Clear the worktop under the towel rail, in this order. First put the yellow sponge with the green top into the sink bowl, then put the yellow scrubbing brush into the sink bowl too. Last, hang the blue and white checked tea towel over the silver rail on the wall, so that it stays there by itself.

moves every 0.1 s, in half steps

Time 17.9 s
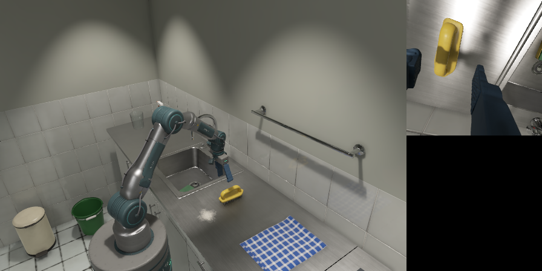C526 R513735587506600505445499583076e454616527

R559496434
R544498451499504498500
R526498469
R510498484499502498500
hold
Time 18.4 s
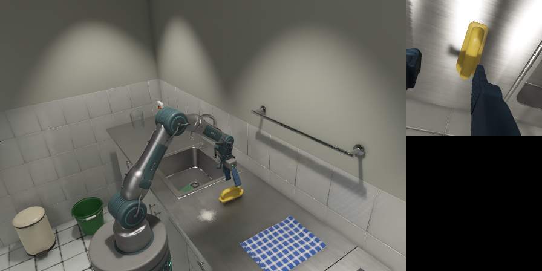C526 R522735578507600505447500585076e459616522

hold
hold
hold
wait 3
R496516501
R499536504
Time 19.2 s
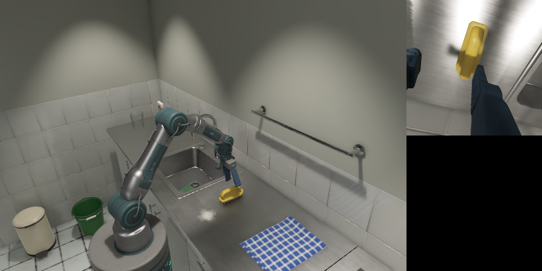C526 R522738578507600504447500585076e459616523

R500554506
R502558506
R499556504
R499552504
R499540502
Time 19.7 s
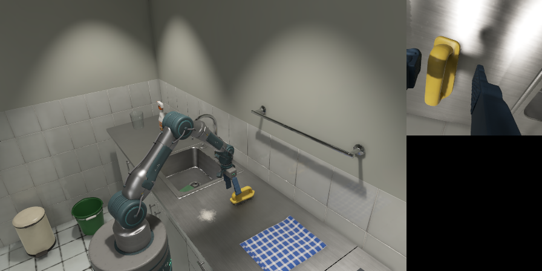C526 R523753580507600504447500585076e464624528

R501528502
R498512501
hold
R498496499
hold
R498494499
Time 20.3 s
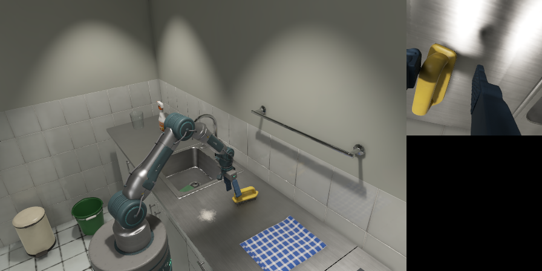C526 R523755580507600504447500585076e466626530

R497474497
R496448495
R506424492500504500500
R524418489500508500500
R557442487500516500500
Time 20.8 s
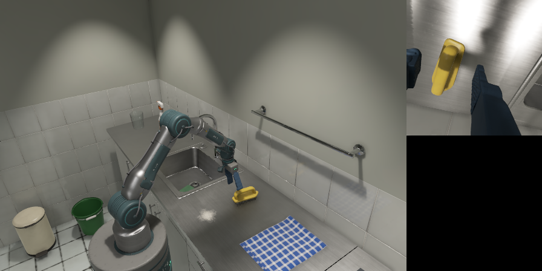C526 R525742579508600504450500586076e463620525

R581478486500520500500
R581520486500520500500
R566542490500514500500
R536556495500508500500
R515560500
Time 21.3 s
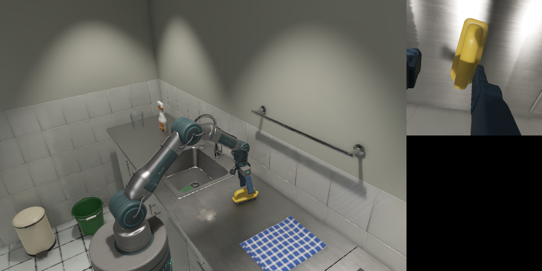C526 R543749577507600503462500593076e473630526

R502550499
R500534500501500498500
R499516498
R498504499
hold
hold
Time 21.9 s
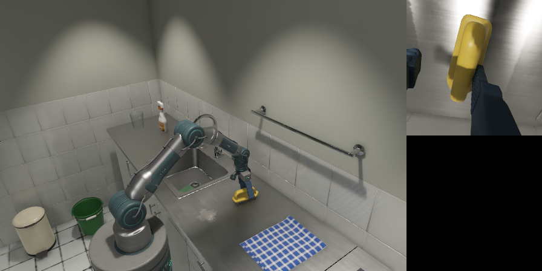C526 R543755577508600503462500593076e476634528

R498496499500500500460
R498496499500500500460
R498496499500500500460
R498498499500500500460
R498498499500500500460
R498498499500500500464
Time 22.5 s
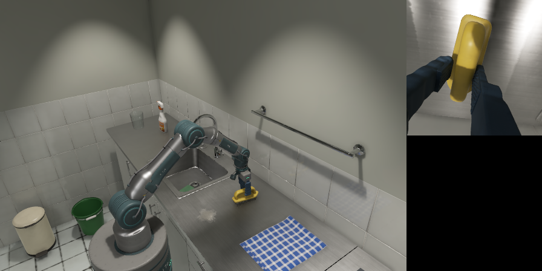C526 R543756577508600503462500593027e476634528

R498496499
hold
R498494499
R496480501
R493462504
R492446507
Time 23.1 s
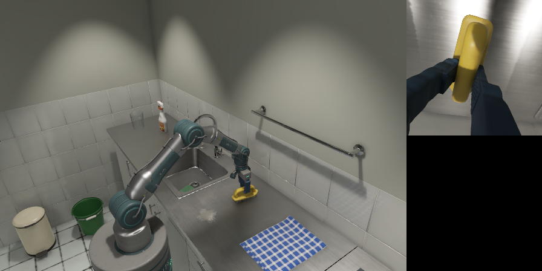C526 R543753577508600503462500593024e475633528

R490440507
R492446507
R494458506
R496478501
R498490499
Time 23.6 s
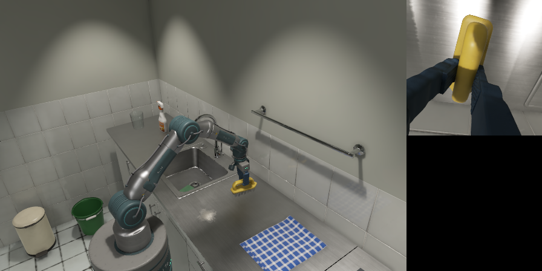C526 R541742579508600503462500593024e471628526

hold
hold
R472494517499496498500
R445494540499492498500
R421492558499488498500
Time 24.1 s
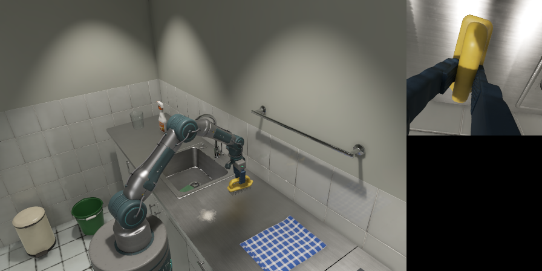C526 R535741585508600503459500591024e468627528

R415492564500486500500
R411490565501486502500
R409490565501486502500
R409490565502486499500
R410492567502486499500
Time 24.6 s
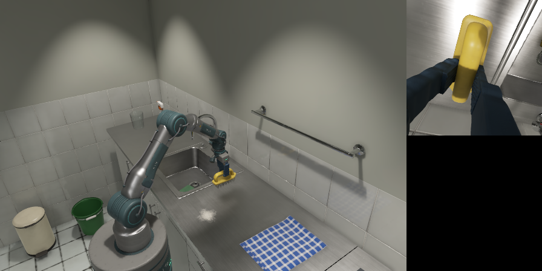C526 R512740602508600505448500585024e457624535

R410490567501486502500
R409492565501486502500
R409494565500486500500
R409498565502486499500
R412508567500486500500
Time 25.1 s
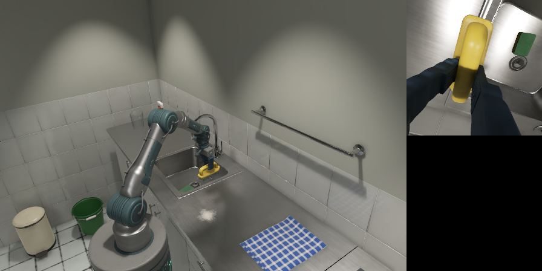C526 R490739619508600505438501578024e446624543

R413518564501486502500
R416534561501486502500
R421548558502488499500
R434566550502490499500
R444580542502492499500
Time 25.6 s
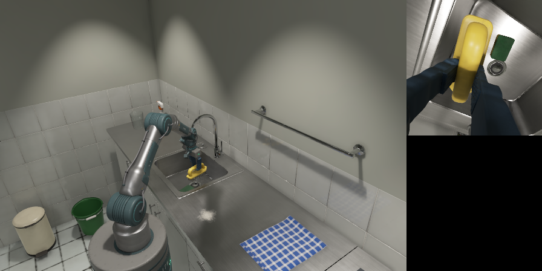C526 R472750633507600506430501572024e439633555

R457592530501492502500
R469600520500494500500
R481604512
R489606505502498499500
R496602501
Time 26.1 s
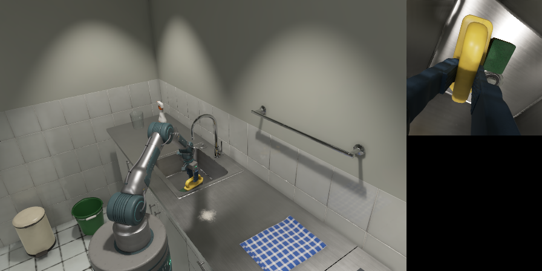C526 R465779639506600506427501568024e438650566

R500592500
R499574498
R499558498
R499542498
R499530498
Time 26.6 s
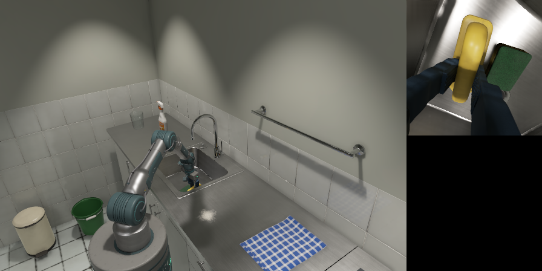C526 R465797639506600506427500568024e439663570

R499514498
hold
hold
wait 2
R498496499500500500526
hold
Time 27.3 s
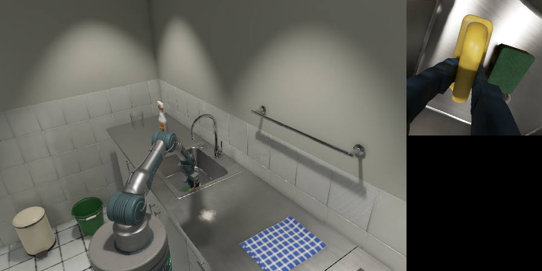C526 R465798639506600506427500568026e440665571

hold
hold
R498480499
R494448502
R494412502
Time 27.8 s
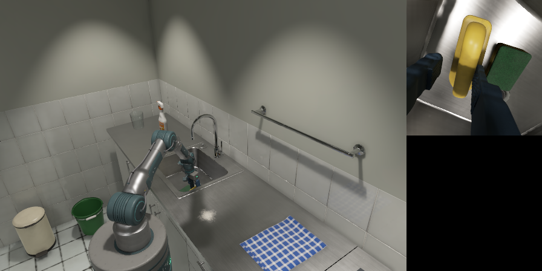C526 R465794639506600506427500568050e439662570

R498392499500502500500
R507384489500504500500
R517384480500506500500
R528390468500510500500
R541400456501516502500
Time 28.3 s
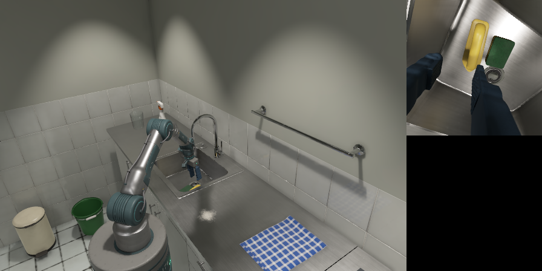C526 R468766636507600507430500572050e438642561

R554414444501522502500
R567432431501526502500
R573450425501528502500
R578466422501530502500
R582480418501532502500
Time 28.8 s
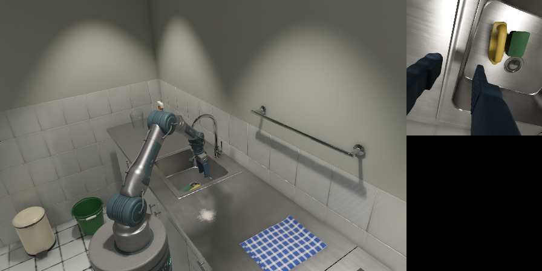C526 R485750620506600507448497586050e445628547

R583492416500532500500
R583498416502532499500
R581500417502532499500
R581500417502532501500
R581502417501532502500
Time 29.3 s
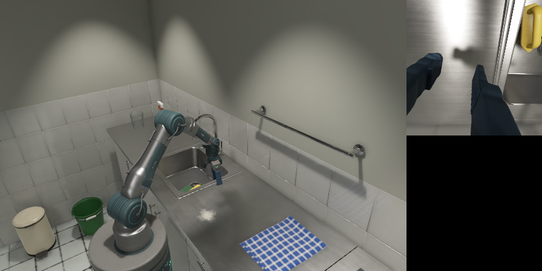C526 R505750600507600507472495596050e456624536

R583502416501532502500
R581502417500532500500
R581500417502532499500
R581500417502532499500
R583500416502532499500
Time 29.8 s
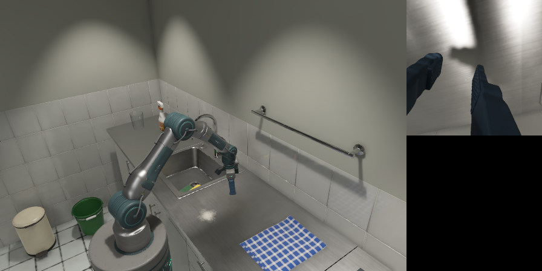C526 R528751577507599507503493600050e467624526

R583502416501532502500
R583500416502532501500
R583500416502532499500
R581500417502532499500
R581502417500532500500
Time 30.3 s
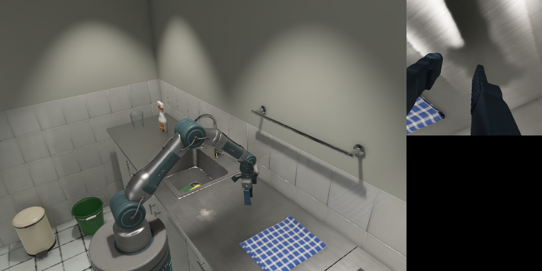C526 R548752558508599507529491595050e479629515

R584500418502532499500
R581500417502532499500
R581500417502532499500
R581500417501532502500
R583500416502532501500
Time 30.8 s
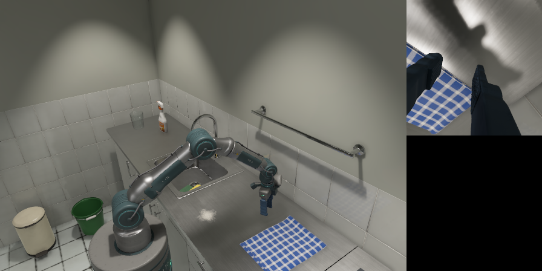C526 R572753535508600506557491582050e490637505

R583500416502532499500
R581502417502532499500
R582500418502532499500
R580500419502530499500
R575500423500528500500
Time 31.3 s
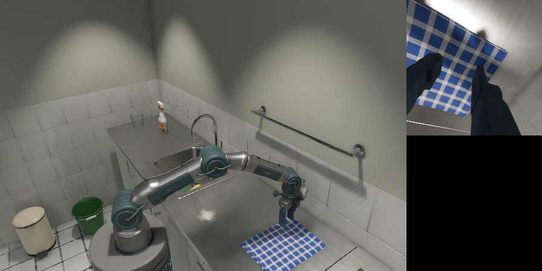C526 R592754516508600506576490564050e501652494

R562500435500524500500
R547500450502520499500
R528498468501512498500
R510498484499506498500
hold
